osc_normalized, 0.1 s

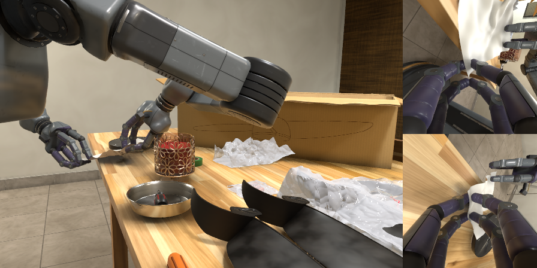R 511 -44 60, -1 65 -76, 7 76 65, 0, tips 22 -6 178, 22 12 177, -22 8 178, -22 -9 178. L 451 114 14, -8 -88 -47, -4 -47 88, 0, tips 22 7 178, 22 -7 176, -22 -8 177, -22 5 177. Camera -379 -660 296, 91 38 -18, 39 -92 0

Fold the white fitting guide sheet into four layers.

[-0.005, 0.007, 0.003, -0.017, -0.001, 0.006, 1.00, 0.000, 0.000, 0.000, 0.000, 0.000, 0.000, 0.000, 0.000, 0.000, 0.000, 0.000, 0.000, 0.001, -0.009, 0.006, 0.000, 0.000, 0.000, 1.00, 0.000, 0.000, 0.000, 0.000, 0.000, 0.000, 0.000, 0.000, 0.000, 0.000, 0.000, 0.000]
